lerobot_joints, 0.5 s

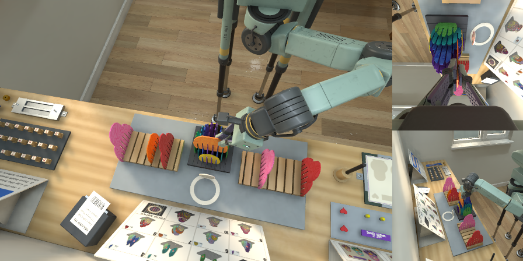R joints -63 107 66 107 50 86 37, 650 -61 1041, 1 -43 -90, 100 2 0, 3. Torso joints 609. Camera 870 -55 1650, -36 -14 -92, -22 97 -6
{"j1.pos": -63.5, "j2.pos": 107.3, "j3.pos": 66.4, "j4.pos": 106.8, "j5.pos": 49.9, "j6.pos": 85.7, "j7.pos": 36.5, "grip.pos": 2, "t1.pos": 609.5}

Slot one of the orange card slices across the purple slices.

{"j1.pos": -63.8, "j2.pos": 106.4, "j3.pos": 67.4, "j4.pos": 108.2, "j5.pos": 51.0, "j6.pos": 84.7, "j7.pos": 36.5, "grip.pos": 0, "t1.pos": 609.5}
